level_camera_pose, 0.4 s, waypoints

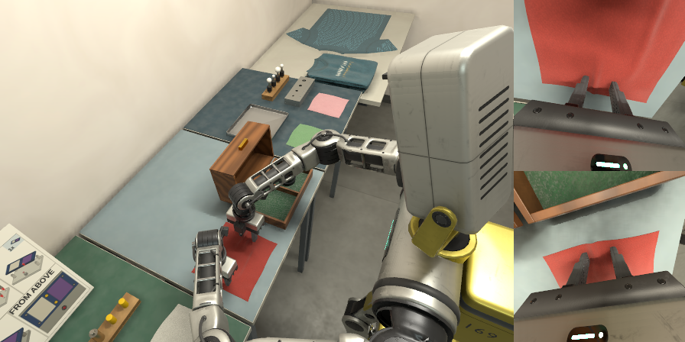R -87 896 546, 0 100 0, 88 0 -47, 39. L -165 896 400, 0 100 0, 88 0 -47, 39. Base. Camera 910, -5 73 68, 100 6 0
R478724386500600500588500453039 L459724350500600500588500453039 B500500500

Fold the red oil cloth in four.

R479725387500600500588500453033 L459725350501600500588499453034
